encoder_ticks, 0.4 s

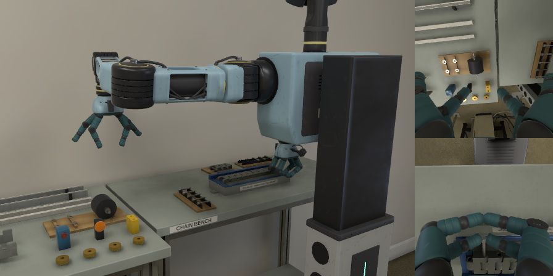R joints 57 52 -92 132 58 -83 -8, 290 -141 27, -3 0 -100, 0 100 0, 0, tips 19 -7 108, 19 7 108, -19 10 109, -19 -11 109. L joints 89 96 -82 109 -88 96 -83, 372 474 221, 0 0 -100, -11 -99 0, 112, tips 19 92 115, 19 -91 115, -19 -32 131, -19 31 132. Torso joints 766. Base. Camera -739 828 483, 83 -51 -22, -52 -85 1
2694,2645,1006,3549,2702,1100,1954,0,19,-7,108,19,7,108,-19,10,109,-19,-11,109,3059,3140,1113,3283,1049,3146,1100,112,19,92,115,19,-91,115,-19,-32,131,-19,31,132,766,0,0,2048

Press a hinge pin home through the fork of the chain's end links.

2699,2641,1011,3535,2712,1101,1942,0,19,-6,108,19,5,107,-19,6,106,-19,-6,106,3059,3140,1113,3283,1049,3146,1100,112,19,92,115,19,-91,115,-19,-32,131,-19,31,131,766,0,0,2048
